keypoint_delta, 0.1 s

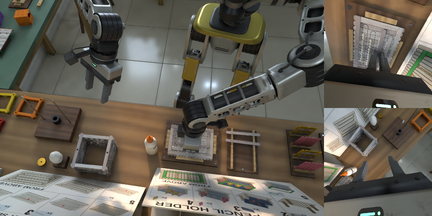R -206 602 390, -32 90 -29, -73 -4 68, 58. L 73 784 299, 0 100 0, -14 0 -99, 9. Base. Camera 807, -2 87 49, 100 3 0

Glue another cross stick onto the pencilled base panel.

R500500500 L500500500498500485502500515 B500500500
